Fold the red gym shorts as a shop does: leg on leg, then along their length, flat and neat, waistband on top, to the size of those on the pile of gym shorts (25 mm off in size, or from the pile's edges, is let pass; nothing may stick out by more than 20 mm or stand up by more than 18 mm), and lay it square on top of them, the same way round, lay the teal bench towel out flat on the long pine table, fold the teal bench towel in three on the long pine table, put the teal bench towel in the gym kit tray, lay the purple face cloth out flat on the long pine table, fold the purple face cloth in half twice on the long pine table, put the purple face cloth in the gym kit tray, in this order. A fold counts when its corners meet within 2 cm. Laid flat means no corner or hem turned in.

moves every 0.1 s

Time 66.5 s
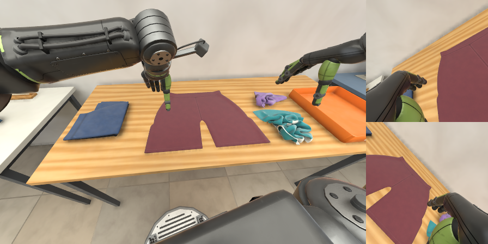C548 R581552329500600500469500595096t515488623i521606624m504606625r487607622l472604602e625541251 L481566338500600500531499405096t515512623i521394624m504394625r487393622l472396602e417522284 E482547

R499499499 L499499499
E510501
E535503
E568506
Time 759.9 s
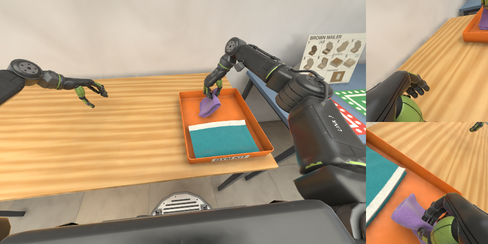C552 R537606373527596494404526491009t518537624i521561625m504561624r487557622l472558609e578555314 L398599359524597494457505410062t515491625i521415626m504415625r487414622l474416611e372553266 E495552

R509506499m501496499
R508505500
R507505500
R506504500501500499500
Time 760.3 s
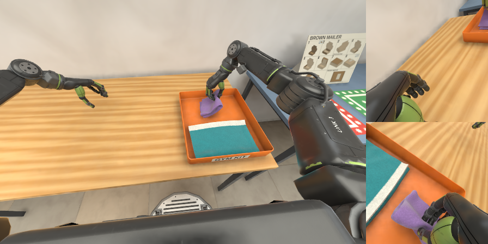C552 R540609374527596493404527491009t518536624i521561625m504560624r487557622l472558609e579557314 L398599359524597494457505410062t515491625i521415626m504415625r487414622l474416611e372553266 E495552

R506504499
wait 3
R501499499
hold
hold
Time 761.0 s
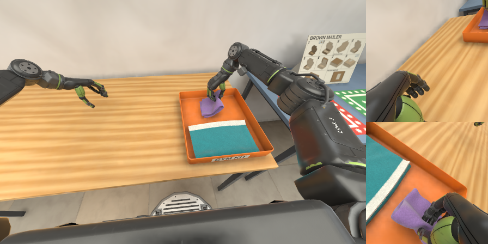C552 R541611374528596494404528491009t518536624i521561625m504560624r487557622l472558609e580557313 L398599359524597494457505410062t515491625i521415626m504415625r487414622l474416611e372553266 E495552

R503502499500500501500
R505506499500500502500
R507509499499500503500
R507510500500500504500
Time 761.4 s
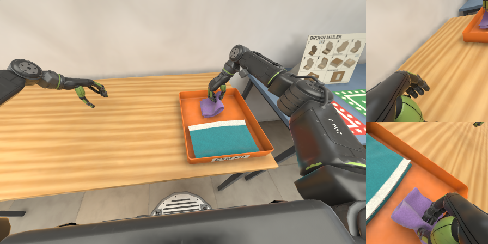C552 R543613374526596494404525491009t518536624i521561625m504560624r487557622l472558609e581559313 L398599359524597494457505410062t515491625i521415626m504415625r487414622l474416611e372553266 E495552

R507510500500500504500
R507510499500500504500
R506510499500500505500
R506510499500500506500
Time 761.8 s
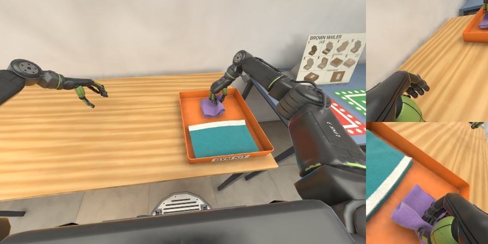C552 R545618374519598493402518491009t518537624i521561625m504561625r487557622l472558609e582562312 L398599359524597494457505410062t515491625i521415626m504415625r487414622l474416611e372553266 E495552

R505509499500500505500
R505508500500500505500
R504507499499500505500
R503506499499500505500
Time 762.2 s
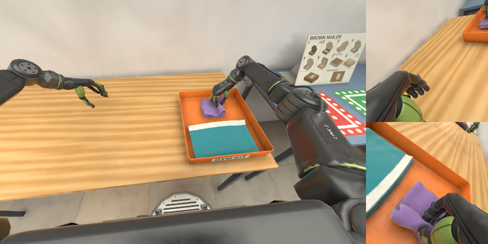C552 R546622374511599492401511491009t518537624i521561625m504561625r487557622l472558609e582565311 L398599359524597494457505410062t515491625i521415626m504415625r487414622l474416611e372553266 E495552

R502504499500500504500
R501504499500500503500
R501502499500500502500
R500501498
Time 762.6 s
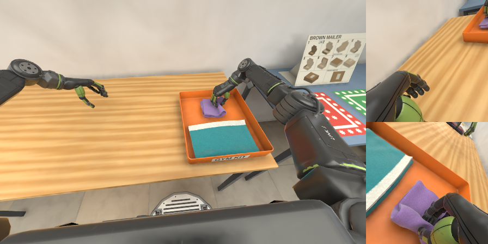C552 R547624375506599492401506491009t518537623i521561625m504561625r487556621l472558609e581567312 L398599359524597494457505410062t515491625i521415626m504415625r487414622l474416611e372553266 E495552

hold
hold
L509499502501502499500r500501500
L518499505503503498500r500502500l499498499
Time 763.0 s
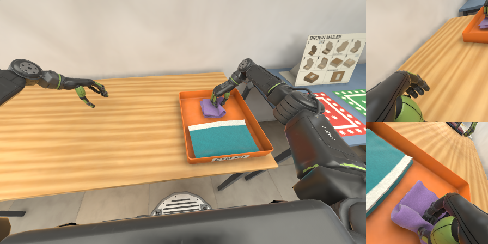C552 R547624375506599492401506491009t518537623i521561625m504561625r487556621l472558609e582567311 L399599360525597494456506411062t515492625i521415626m504415625r487414622l474416611e372553266 E495552

L523499507504504498500t500495500i500502500m500501500l499498499
L524499507504505497500t500497500i500503500m500503500r500502500l499498499
L527500508504506497500t500495500m500502500l499498498
L529501510505506497500t500499500i500503500m500503500r500503500l499497498
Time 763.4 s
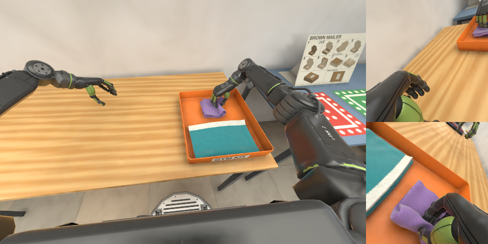C552 R547624375506599492401506491009t518537623i521561625m504561625r487556621l472558609e581567311 L409600363528596498450513414056t515488625i521417626m504417625r487416622l473417611e374555270 E495552

R500500499 L531501510505506496500t500495500m500501500l499500498
L532501511505506496500t500498500i500503500m500504500r500503500e510505514
L533501512506506496500t500494500i500503500m500502500l500503500e511506515
L534502512506507496500t500499500i500503500m500504500r500503500l500503500e513509516
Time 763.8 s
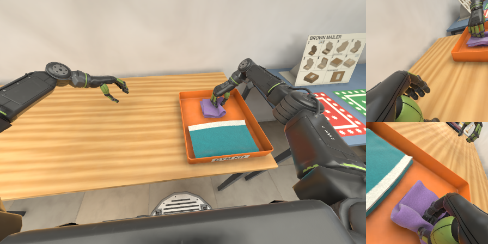C552 R547624375506599492401506491009t518537623i521561625m504561625r487556621l472558609e581567311 L423600369533594502443522421050t515485625i521420626m504420625r487419622l472417609e378558275 E495552

L534504512506507496500t500495500i500503500m500501500e515511518
L535502513506507495500t500499500i500503500m500504500r500503500l500503500
L535503513505507495500t500495499m500501499
L534504513505507495500t500499500i500503500m500504500r500503500l500503500
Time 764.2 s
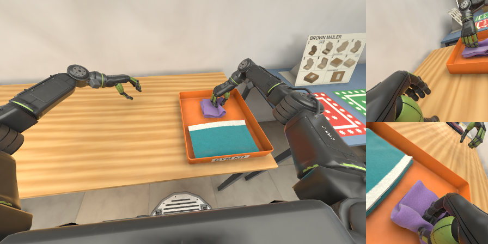C552 R547624375506599492401506491009t518537623i521561625m504561625r487556621l472558609e581567311 L438602374540591505437532429043t516481625i521423626m504423625r487422622l472421609e385563283 E495552

L533505513505506495500t500496500m500501500
L532507513505506495500t499500500i500503499m500504500r500503500l500503500
L532507513505507495500t500496499i500503499m500501500
L531507513505507495500t499500500i500502500m500503500r500503500l500503500
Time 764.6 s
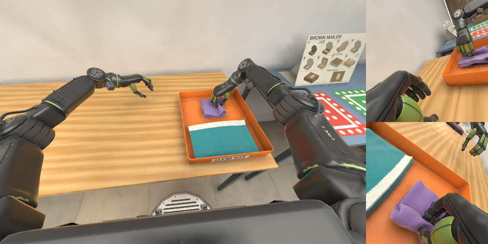C552 R546624374506599492401506491009t518537623i521561625m504561625r487556621l472558609e581567311 L453605381548588507433542439037t515478624i521427625m504426625r487425622l472424609e395570291 E495552

L529507512504506495500t500497499m500499500e532509518
L527507512504505496500t500500501i500502500m500503500r500503500l500502500e533506518
L525507511504505496500t500496500m500501500e536506517
L523507510504505496500t500500501i500502500m500504500r500502500l500502500
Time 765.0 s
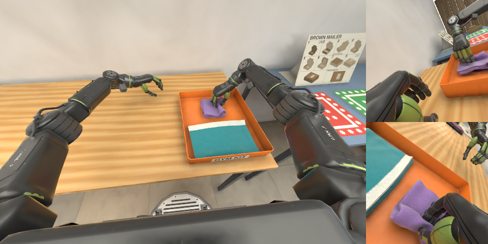C552 R546624374506599492401506491009t518537623i521561625m504561625r487556621l472558609e581567311 L465608386554584508431550447033t515476624i521429625m504428625r487429622l472426609e409573298 E495552

L520506509503504497500t500496499i500503500m500501500
L517506507502503497500t500501500i500501500m500502500
L510502503502502498500
L504500499
